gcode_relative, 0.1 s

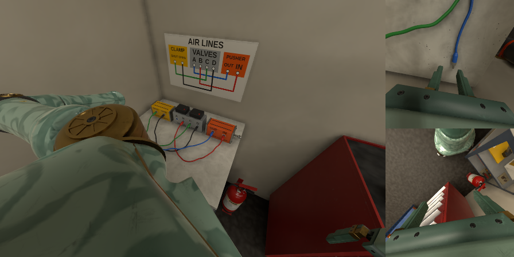R 389 -134 177, 0 0 -100, 0 100 0, 110. L 35 697 55, -7 12 -99, -86 -52 0, 34. Base. Head 59 45. Camera 90 70 573, 37 61 -70, 85 -52 0

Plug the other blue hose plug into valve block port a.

T2 G91 G1 X0.2 Y-5.5 Z-9.5 A0.0 B0.0 C1.5 S33.5
